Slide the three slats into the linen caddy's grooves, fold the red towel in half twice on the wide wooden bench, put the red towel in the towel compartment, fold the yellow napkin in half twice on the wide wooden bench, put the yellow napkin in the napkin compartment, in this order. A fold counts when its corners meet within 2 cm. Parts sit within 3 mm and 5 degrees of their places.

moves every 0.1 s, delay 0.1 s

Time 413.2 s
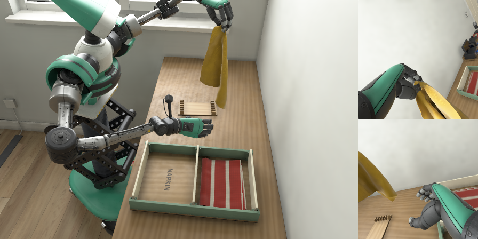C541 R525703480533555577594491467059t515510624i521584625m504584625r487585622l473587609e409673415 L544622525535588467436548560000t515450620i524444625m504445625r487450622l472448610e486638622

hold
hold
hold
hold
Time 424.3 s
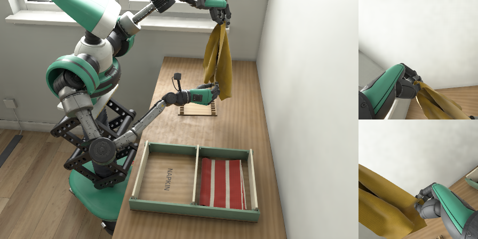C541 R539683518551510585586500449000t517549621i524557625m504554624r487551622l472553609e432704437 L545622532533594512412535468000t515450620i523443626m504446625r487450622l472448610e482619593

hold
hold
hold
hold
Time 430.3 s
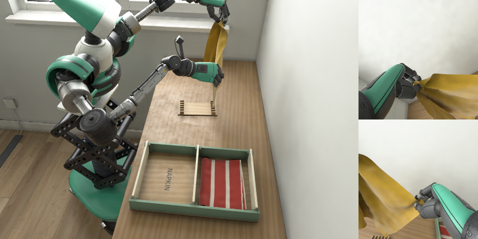C541 R537660500537579549593471478000t517550621i524557625m504554624r487551622l472553609e439661426 L545630552532595500405532502000t515450620i523443626m504445625r487450622l472448610e480631626

R500486496488498501500 L499509507500505501500
R499486497488498501500e506483506 L499509506500505501500
R499487498487498501500 L499510505500505501500
R500487499487498501500 L499510505500505500500
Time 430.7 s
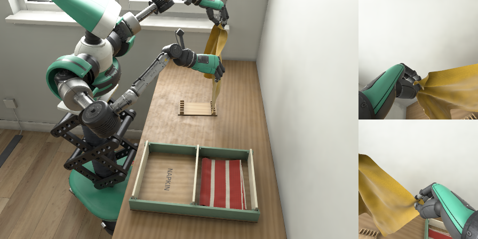C541 R537655498534588534594469486000t517550621i524557625m504554624r487551622l472553609e442654428 L545634555531595497405531509000t514450620i523443626m504445625r487450622l472448610e479634631

R500488499488498501500 L499510504500505500500
R500487499488498501500 L500511504500506501500
R501488500487498502500 L499511503500506501500
R501488501487498502500 L498512503500505500500
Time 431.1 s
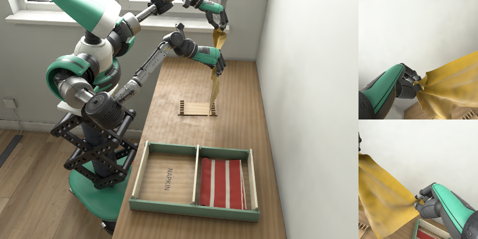C541 R537650497531593518595469495000t517550621i524557625m504554624r487551622l472553609e445648432 L544639556530595495406531517000t514450620i522443626m504445625r487450622l472448610e478638635

R500488501488498501500 L498512503499505500500
R500490501490498500500 L499510502499504501500
R500492501492498500500 L499507501500503501500
R500495500494499500500 L500505500501502500500
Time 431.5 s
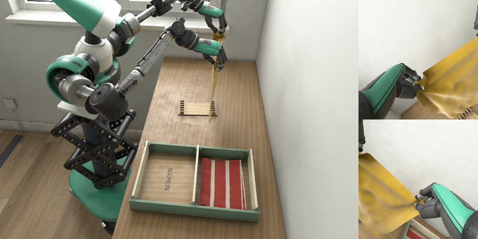C541 R537646497530595505595470503000t517550620i524557625m504554624r487551622l472553609e447644436 L544644557529595493407530523000t514449620i522443626m504445625r487450622l472448610e477641638

R500497501496500500500 L500503500
R500498501 L500501500500501500500
hold
hold
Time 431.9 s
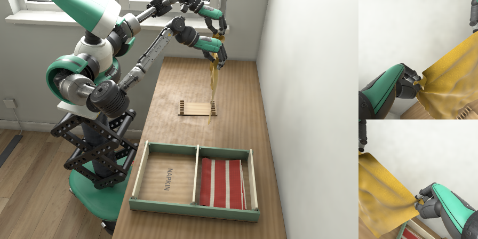C541 R538645497530595501595470504000t517550620i524557626m504554624r487551622l472553609e448643437 L544645557529595492408530524000t514449620i522443626m504445625r487450622l472448610e477642639

hold
hold
hold
hold
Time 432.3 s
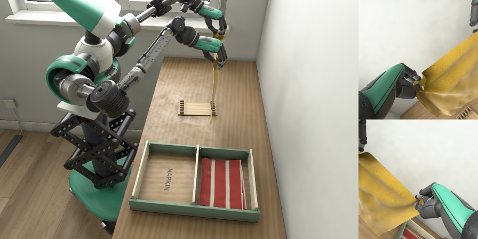C541 R538645497530595501595470504000t517550620i524557626m504554624r487551622l472553609e448643437 L544645557529595492408530524000t514449620i522443626m504445625r487450622l472448610e477642639

hold
hold
hold
hold
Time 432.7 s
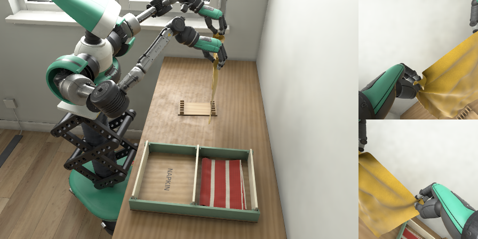C541 R537645497530595501595470504000t517550620i524557626m504554624r487551622l472553609e448643437 L544645557529595492408530524000t514449620i522443626m504445625r487450622l472448610e477642639

hold
hold
hold
hold
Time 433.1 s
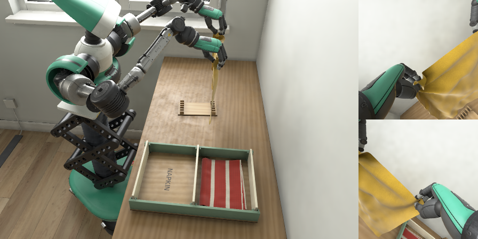C541 R537645497530595501595470504000t517550620i524557626m504554624r487551622l472553609e448643437 L544645557529595492408530524000t514449620i522443626m504445625r487450622l472448610e477642639

hold
hold
hold
hold
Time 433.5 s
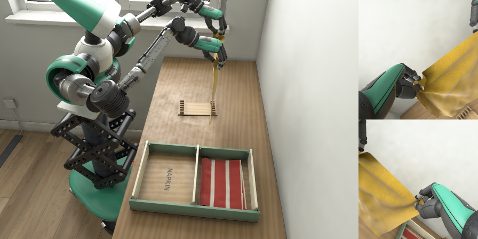C541 R537645497530595501595470504000t517550620i524557626m504554624r487551622l472553609e448643437 L544645557529595492408530524000t514449620i522443626m504445625r487450622l472448610e477642639

hold
hold
hold
hold
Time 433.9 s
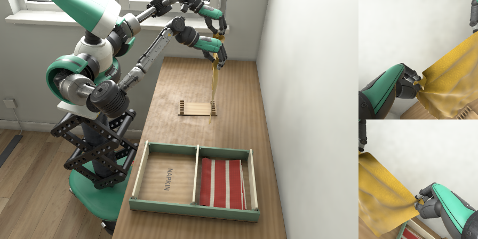C541 R537645497530595501595470504000t517550620i524557626m504554624r487551622l472553609e448643437 L544645557529595492408530524000t514449620i522443626m504445625r487450622l472448610e477642639

hold
R500498500 L499501500499500500500
R500497499 L499502500498499500500
R500495498500501500500 L500504499496499500500
R500493497500502500500 L500506498493499501500
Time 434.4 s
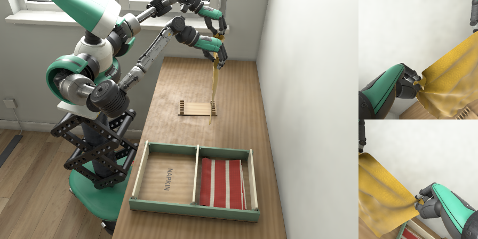C541 R538644496530595501595470503000t517550620i524557626m504554624r487551622l472553609e448642437 L544646557529595488407531522000t514449620i522443626m504445625r487450622l472448610e476643639

R501490497500503500500 L500508497491498501500
R501488498500503500500e500491504 L500509497489497501500
R501487498500503499500 L499510495488497501500
R501488498500504499500 L499511494488497502500e495505507
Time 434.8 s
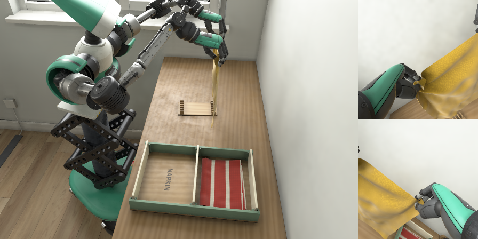C541 R538640495530595500595470499000t517550620i524557626m504554624r487551622l472553609e448639439 L544650555528593476406532514000t514450620i522443626m504445625r487450622l472448610e475646642

R500488498500504499500 L499511494488497502500
R499488498499503500500 L499510494488497501500
R500489499499503500500 L499511493489498501500
R501490500500503499500 L500511493489498501500
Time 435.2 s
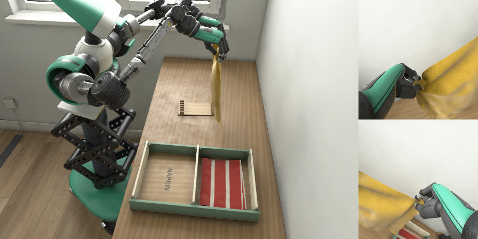C541 R538635494531595498595469495000t517550620i524557626m504554624r487551622l472553609e449637441 L544654551528588461405532504000t514449620i522443626m504445625r487450622l472448610e473649645

R501490500500504499500 L499511493488497502500
R501490500500504500500 L499511492488497502500
R502490500500503500500 L499511491488497501500
R502490500500503499500 L499511491488497501500
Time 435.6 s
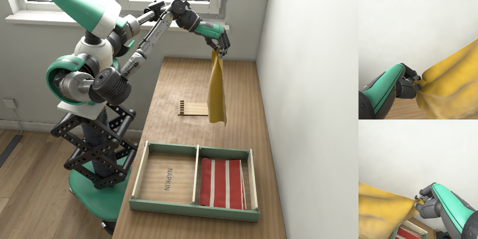C541 R539630494531595497594469489000t517550620i524557626m504554624r487551622l472553609e450634443 L544660547528579446405530493000t514449620i522443626m504445625r487450622l472448610e473653646

R502491501500504499500 L499511491488497501500
R502493502500504499500 L499510491488497501500
R501493503500503500500 L498511490488497502500
R501492503499503500500 L498511490488497502500
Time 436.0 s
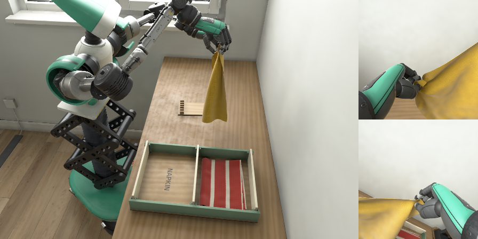C541 R540627495531595495593468484000t517550620i524557626m504554624r487551622l472553609e451632446 L543664542529569434405525484000t514449620i522443626m504445625r487450622l472448610e473657647

R501492503499503499500 L498510489489497501500
R501494503500504499500 L499510490489497501500
R501495503500504499500 L499511488488498501500
R501495503500503500500 L498511488488497502500
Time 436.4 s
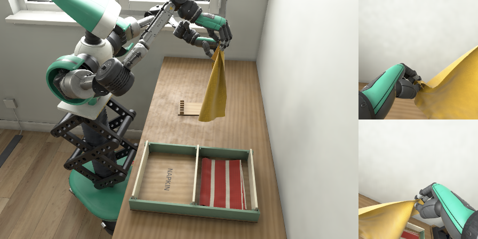C541 R541624496532594493592467479000t517550620i524557626m504554624r487551622l472553609e452630450 L543668537531557424405520476000t514449620i522443626m504445625r487450622l472448610e474661646

R502495504500503500500 L498511488488497502500e505507495
R502496505500503499500e501493508 L498511487488497501500
R502497504500504499500 L499511487488497501500
R501496505500504499500 L499510487488497501500
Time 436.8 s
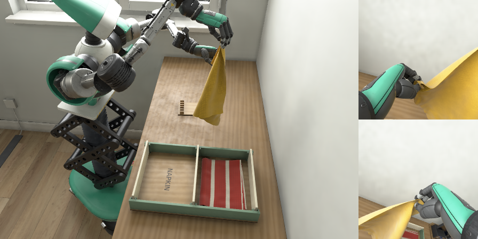C541 R542623498532594491591466475000t517550620i524557626m504554624r487551622l472553609e452627453 L542673531534543416406514469000t514449620i522443626m504445626r487450622l472448610e476664644

R501498505500503500500 L499510487489497501500
R502498505500503500500 L499510486489497502500
R502499505500504499500 L499510486488497502500
R502499505500504499500 L499510487488497501500
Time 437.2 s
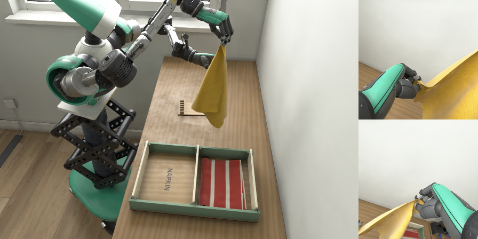C541 R543623500533594489589466470000t517550620i524557626m504554624r487551622l472553609e454626456 L542676524537529412407506463000t514449620i522443626m504445626r487450622l472448610e479671639

R501498505 L498508489490498501500
R500498504500502500500 L498506491492498501500
R500499502 L499504494495498501500e501513493
L499502496497499500500
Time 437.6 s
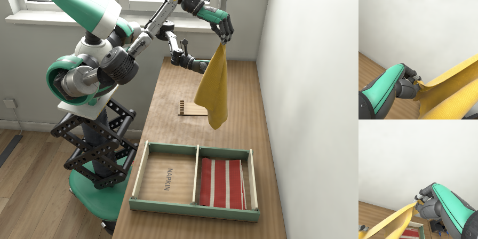C541 R543622502532594489588466468000t517550620i524557626m504554624r487551622l472553609e454625459 L542678521539520410408501461000t514449620i522443626m504445626r487450622l472448610e481677636

R500499501 L499501498t504483490i497518492m501507495r500497500l500497500
Lt502503500i498505497m501499498r500492500l500493500
Lt501518504i499496500m500494500r500487501l500490500
Lt501521504i500496499m500493500r500490500l500493500
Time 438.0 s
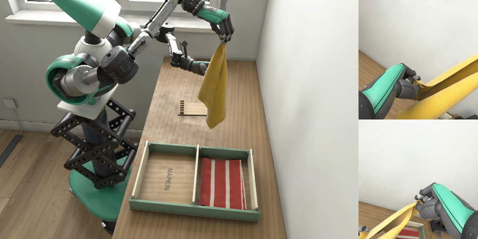C541 R543622502532594489588466468000t517550620i524557626m504554624r487551622l472553609e454625459 L542679521539519410408501460000t515453621i521441625m504442625r487443622l472442610e481678635

R499499500 Lt501521504i500495500m500494500l500493500
Lt500508501i500497500m500497500
Lt500501500i500499500
Lt500501500i500497500m500497500r500496500l500496500
